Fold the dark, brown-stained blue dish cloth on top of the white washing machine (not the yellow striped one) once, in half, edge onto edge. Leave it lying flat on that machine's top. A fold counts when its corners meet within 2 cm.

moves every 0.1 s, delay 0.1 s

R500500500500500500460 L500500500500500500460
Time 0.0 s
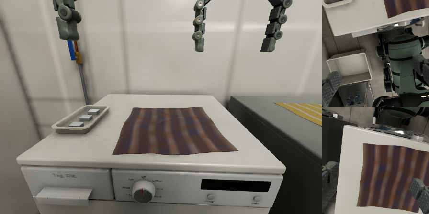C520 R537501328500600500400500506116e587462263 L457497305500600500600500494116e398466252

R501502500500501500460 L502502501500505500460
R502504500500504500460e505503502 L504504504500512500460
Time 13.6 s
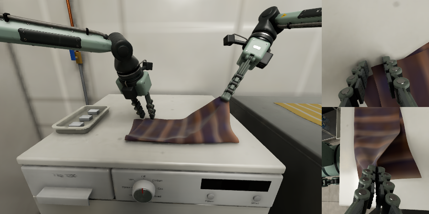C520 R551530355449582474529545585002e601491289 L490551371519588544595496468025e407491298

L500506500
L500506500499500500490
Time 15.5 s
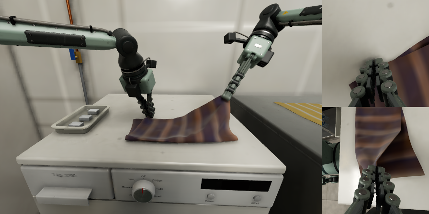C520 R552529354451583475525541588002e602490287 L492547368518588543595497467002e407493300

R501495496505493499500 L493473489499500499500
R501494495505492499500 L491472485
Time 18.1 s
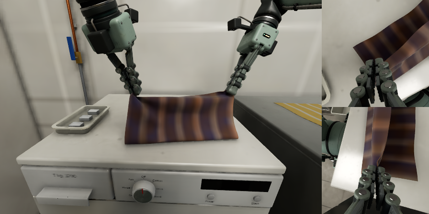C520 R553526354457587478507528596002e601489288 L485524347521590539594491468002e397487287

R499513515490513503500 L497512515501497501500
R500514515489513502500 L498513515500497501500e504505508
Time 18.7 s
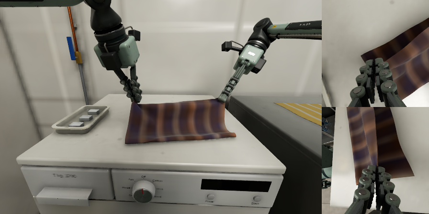C520 R553536364444577471531552580002e594500299 L484534359517590540597493475002e400490293

R498524516491508502500 L498527516499498502500
R499521513494506501500 L499524514500498501500
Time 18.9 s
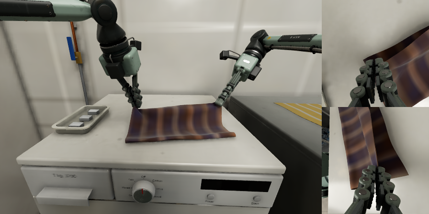C520 R552542368440574469535559573002e591506303 L483540363515591540597495477002e402492295

R499518511496505500500 L498521511500498501500e503509509
R499515509497504500500 L498517508499499501500
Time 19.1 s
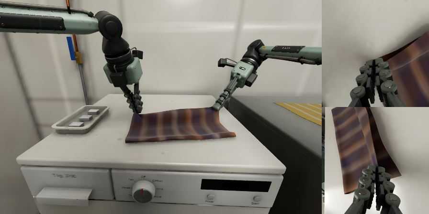C520 R552546371438572469538562569002e589509306 L483545366513591540598495478002e402493297

R500512506497502500500 L499514506499499501500
R500506503498501500500 L500507504
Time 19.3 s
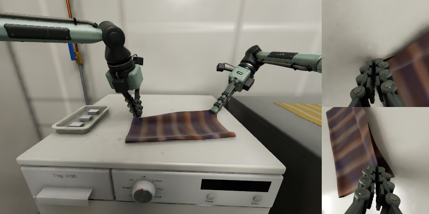C520 R552549373437571469539564566002e587512308 L482549367512591539598496479002e403495298

hold
R500500500 L500500500
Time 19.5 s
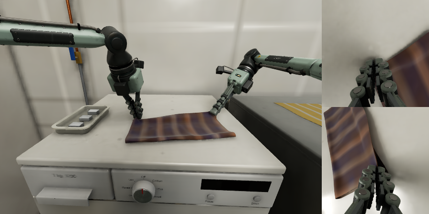C520 R552550373437571468539565565002e586513308 L482550368512591539598496480002e403495298

hold
hold
hold
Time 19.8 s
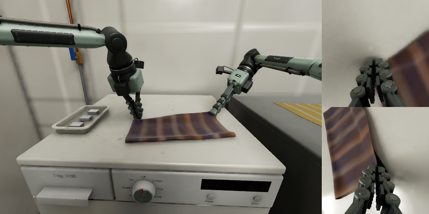C520 R552550373437571468540564565002e586513308 L482550368512591539598496480002e403495298

R500499500503500495514 L500500499500500500526
R499498499505500490500
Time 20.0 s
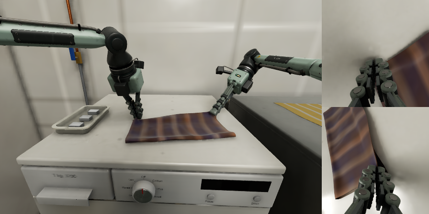C520 R552550373438572468540564566002e586513308 L482550368512591539598496480002e403495298

R498496498507500488500
R498498499507500486500e506479488 L499500500
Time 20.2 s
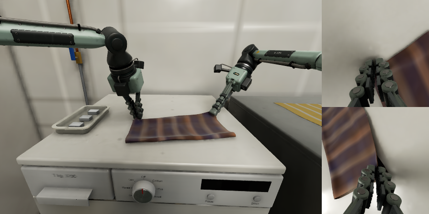C520 R552550373445578472546557569007e588509306 L482550368512591539598496480007e403495299

R498498499508500485500
R497498499508500484500e503481488 L499500500
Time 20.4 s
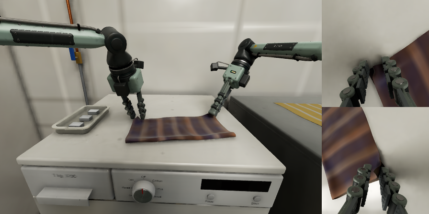C520 R551549373457587478553545572016e590501302 L482550368512591539598496480028e403495298

R498498498508500484500 L499500500
R497500499508500484500e500484490 L499500500
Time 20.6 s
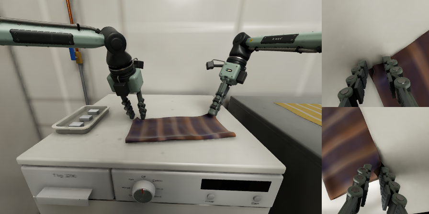C520 R551549373465592482557536574016e590499301 L482550368512591539598496480028e403495298

R497501499509500484500 L498500500
R497503499509500485500e498486492
